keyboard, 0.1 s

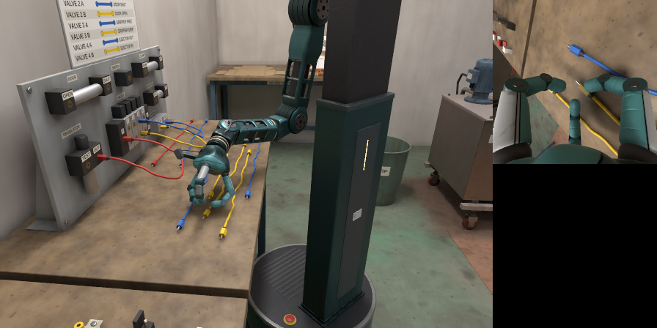R -115 456 743, -16 75 -65, 18 67 72, 32, tips 0 -24 137, 21 12 136, -21 12 137. Base. Camera 1290, -1 42 91, 100 2 0

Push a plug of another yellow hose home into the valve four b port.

> r5 w1
